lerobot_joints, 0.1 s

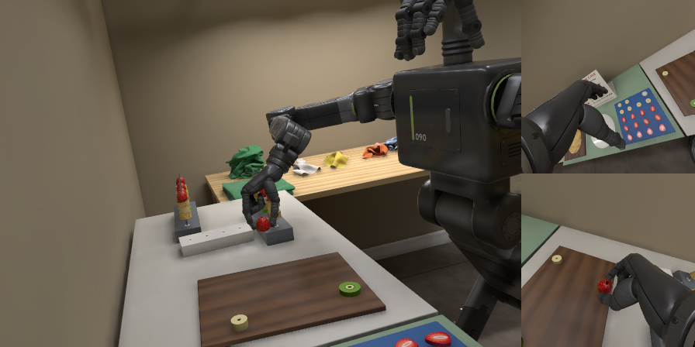R joints 80 48 -86 121 -138 73 -76, 480 -114 140, 12 36 -93, 96 -29 1, 15, tips 15 26 124, 15 67 125, 7 45 63, -10 42 57, -22 42 52. L joints 117 62 -56 104 91 -115 40, 362 329 483, 0 0 -100, -100 1 0, 96, tips 15 12 123, 21 -106 124, 4 -106 125, -13 -107 122, -28 -104 102. Torso joints 337. Base. Camera 785 761 480, -33 -91 -23, -92 37 -13
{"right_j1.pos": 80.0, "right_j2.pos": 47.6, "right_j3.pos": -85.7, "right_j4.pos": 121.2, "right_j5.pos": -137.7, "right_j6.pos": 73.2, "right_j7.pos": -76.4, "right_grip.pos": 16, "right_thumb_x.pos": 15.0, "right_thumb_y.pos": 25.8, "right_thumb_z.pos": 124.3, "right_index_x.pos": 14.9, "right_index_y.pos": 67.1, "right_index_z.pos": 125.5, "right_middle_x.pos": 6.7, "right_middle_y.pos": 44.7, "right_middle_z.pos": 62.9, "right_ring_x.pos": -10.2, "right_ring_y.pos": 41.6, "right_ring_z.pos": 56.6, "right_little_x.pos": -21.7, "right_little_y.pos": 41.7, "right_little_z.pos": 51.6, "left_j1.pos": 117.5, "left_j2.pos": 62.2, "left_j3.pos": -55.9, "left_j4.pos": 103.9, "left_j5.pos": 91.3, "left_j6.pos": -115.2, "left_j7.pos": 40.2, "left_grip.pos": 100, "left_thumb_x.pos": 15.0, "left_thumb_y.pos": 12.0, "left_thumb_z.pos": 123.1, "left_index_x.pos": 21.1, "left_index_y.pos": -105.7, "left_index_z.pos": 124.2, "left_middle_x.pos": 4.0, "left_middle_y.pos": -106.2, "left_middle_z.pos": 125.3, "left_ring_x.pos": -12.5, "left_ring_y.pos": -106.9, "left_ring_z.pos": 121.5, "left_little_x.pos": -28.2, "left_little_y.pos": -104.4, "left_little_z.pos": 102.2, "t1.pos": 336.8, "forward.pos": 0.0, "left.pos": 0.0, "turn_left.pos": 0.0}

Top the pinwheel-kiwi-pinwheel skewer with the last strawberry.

{"right_j1.pos": 81.9, "right_j2.pos": 56.9, "right_j3.pos": -84.9, "right_j4.pos": 126.2, "right_j5.pos": -134.1, "right_j6.pos": 72.9, "right_j7.pos": -77.8, "right_grip.pos": 0, "right_thumb_x.pos": 15.0, "right_thumb_y.pos": 36.8, "right_thumb_z.pos": 121.3, "right_index_x.pos": 16.3, "right_index_y.pos": 56.4, "right_index_z.pos": 123.0, "right_middle_x.pos": 6.7, "right_middle_y.pos": 44.7, "right_middle_z.pos": 62.7, "right_ring_x.pos": -10.1, "right_ring_y.pos": 43.5, "right_ring_z.pos": 55.7, "right_little_x.pos": -21.6, "right_little_y.pos": 41.6, "right_little_z.pos": 50.7, "left_j1.pos": 117.6, "left_j2.pos": 62.1, "left_j3.pos": -55.9, "left_j4.pos": 103.9, "left_j5.pos": 91.3, "left_j6.pos": -115.3, "left_j7.pos": 40.2, "left_grip.pos": 100, "left_thumb_x.pos": 15.0, "left_thumb_y.pos": 12.0, "left_thumb_z.pos": 123.1, "left_index_x.pos": 21.1, "left_index_y.pos": -105.6, "left_index_z.pos": 124.2, "left_middle_x.pos": 4.0, "left_middle_y.pos": -106.2, "left_middle_z.pos": 125.3, "left_ring_x.pos": -12.6, "left_ring_y.pos": -106.9, "left_ring_z.pos": 121.5, "left_little_x.pos": -28.2, "left_little_y.pos": -104.4, "left_little_z.pos": 102.2, "t1.pos": 336.4, "forward.pos": -0.2, "left.pos": -0.1, "turn_left.pos": 0.0}
